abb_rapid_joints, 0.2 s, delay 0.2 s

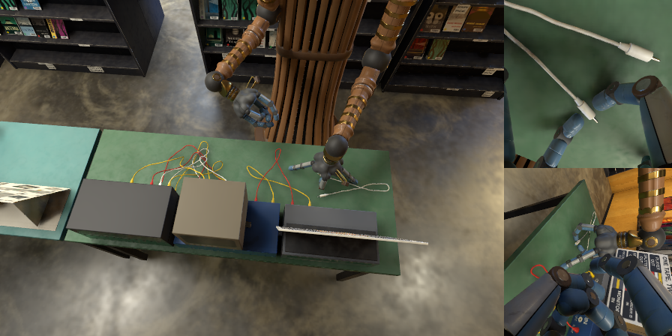R joints 11 -24 16 113 73 -96 -34, 398 -167 992, 31 86 -40, 87 -9 49, 0, tips 0 17 152, 17 0 179, 0 -24 111, -17 0 178. L joints 0 6 -22 85 2 -90 -166, 547 75 800, 0 0 -100, 99 -13 0, 25, tips 0 22 162, 144 0 160, 0 -22 162, -143 0 160. Torso joints 590. Base. Camera 1105 -147 2061, -41 -7 -91, -11 99 -3
T_ROB_R: MoveAbsJ [11.2,-23.5,16.1,113.3,72.9,-95.7,-34.0], vmax, fine, tool0;
T_ROB_R: g_MoveTo 0.0;
T_ROB_R: Set_thumb [0.0,17.1,151.7];
T_ROB_R: Set_index [17.1,0.4,179.0];
T_ROB_R: Set_middle [-0.1,-24.1,111.1];
T_ROB_R: Set_ring [-17.4,0.5,178.4];
T_ROB_L: MoveAbsJ [0.1,5.5,-21.6,84.6,2.2,-89.6,-166.3], vmax, fine, tool0;
T_ROB_L: g_MoveTo 24.6;
T_ROB_L: Set_thumb [0.0,22.0,162.2];
T_ROB_L: Set_index [143.5,-0.1,159.8];
T_ROB_L: Set_middle [-0.2,-22.3,162.2];
T_ROB_L: Set_ring [-143.5,0.3,159.9];
Set_torso [589.9];
Set_base [0.0,0.0,0.0];

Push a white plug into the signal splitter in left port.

T_ROB_R: MoveAbsJ [11.1,-23.5,16.1,113.3,72.9,-95.7,-34.0], vmax, fine, tool0;
T_ROB_R: Set_thumb [0.0,19.0,151.1];
T_ROB_R: Set_index [17.4,1.1,179.4];
T_ROB_R: Set_middle [-0.1,-25.7,113.1];
T_ROB_R: Set_ring [-18.1,1.2,178.6];
T_ROB_L: MoveAbsJ [0.1,5.5,-21.6,84.4,2.2,-89.4,-166.2], vmax, fine, tool0;
T_ROB_L: g_MoveTo 14.8;
T_ROB_L: Set_thumb [0.0,16.8,162.2];
T_ROB_L: Set_index [146.2,-0.1,157.2];
T_ROB_L: Set_middle [-0.2,-18.2,162.2];
T_ROB_L: Set_ring [-146.5,0.3,157.0];
